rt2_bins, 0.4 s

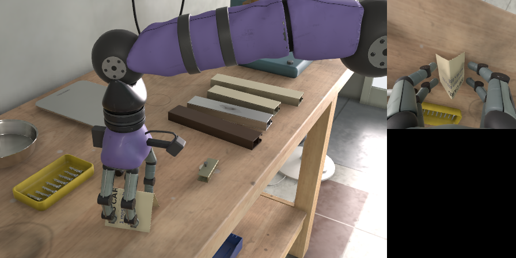R 375 -616 912, 0 0 -100, 95 32 0, 59, tips 18 -36 147, 18 39 147, -18 38 147, -18 -36 147. Camera 814 -235 1390, -74 -44 -51, -52 85 1

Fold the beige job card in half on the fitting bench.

0 128 128 140 128 128 128 187 128 134 128 128 122 128 128 122 128 128 134 128
